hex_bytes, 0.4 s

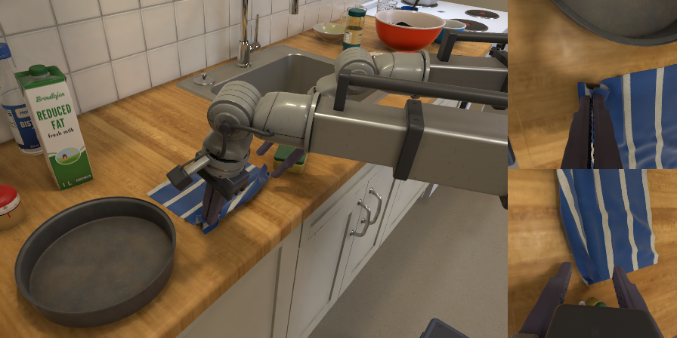R 45 433 616, -53 84 10, -54 -43 73, 46. L -65 462 487, -20 96 18, -73 -27 63, 2. Camera 1398, 2 59 81, 100 -3 0

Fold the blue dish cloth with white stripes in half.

8FE8D97EC7C49AFAE0805800800800800800800FFF
